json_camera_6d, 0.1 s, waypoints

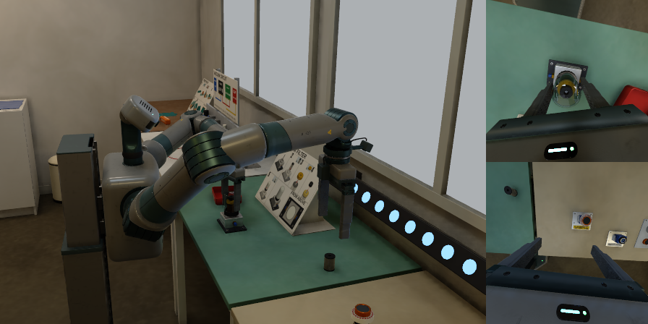R 232 154 1295, 0 95 31, 23 31 -92, 128. L -48 173 2027, 0 95 31, -60 -25 76, 69. Base. Camera 890, 0 -95 -31
{"right": {"position": [0.232, 0.154, 1.295], "rotation": [0.972, -0.071, 0.223, 0.234, 0.306, -0.923], "gripper": 0.128}, "left": {"position": [-0.048, 0.173, 2.027], "rotation": [-0.802, 0.186, -0.567, -0.597, -0.252, 0.762], "gripper": 0.069}, "base": [0.000, 0.000, 0.000]}

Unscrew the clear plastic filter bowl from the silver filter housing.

{"right": {"position": [0.232, 0.155, 1.295], "rotation": [0.972, -0.072, 0.222, 0.234, 0.305, -0.923], "gripper": 0.128}, "left": {"position": [-0.047, 0.173, 2.027], "rotation": [-0.979, 0.062, -0.193, -0.203, -0.307, 0.930], "gripper": 0.029}, "base": [0.000, 0.000, 0.000]}
